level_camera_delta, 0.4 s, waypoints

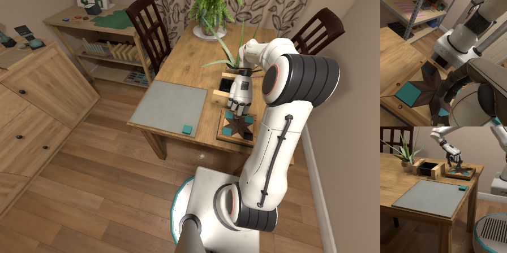R 270 582 456, 0 100 -3, -18 -3 -98, 37, tips 21 36 177, 34 95 178, 9 95 178, -14 57 94, -30 55 84. Base. Camera 668, 0 85 52, 100 0 0

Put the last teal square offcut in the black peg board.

R408500473503450501518t500492500i500510501m500510500r500500500l500500500 B500500500
